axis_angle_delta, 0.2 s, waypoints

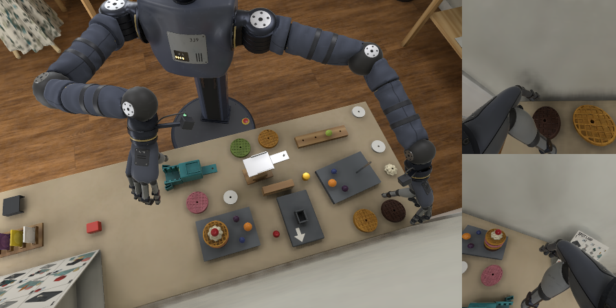R 568 10 261, 0 0 -100, 100 0 0, 96, tips 15 -12 123, 21 106 124, 4 106 125, -13 107 122, -28 104 102. L 512 746 52, 21 -18 -96, -64 -77 0, 96, tips 15 11 123, 23 -102 126, 6 -104 126, -10 -40 66, -22 -40 59. Camera 746 233 932, -37 -6 -92, -13 99 -2

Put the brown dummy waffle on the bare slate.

right position: 0.0 0.0 0.0
left position: -0.1 0.3 -2.1; thumb: 0.0 0.0 0.0; index: 0.1 -0.2 0.0; middle: 0.0 0.0 0.0; ring: 0.0 0.0 -0.1; little: 0.0 0.0 0.0
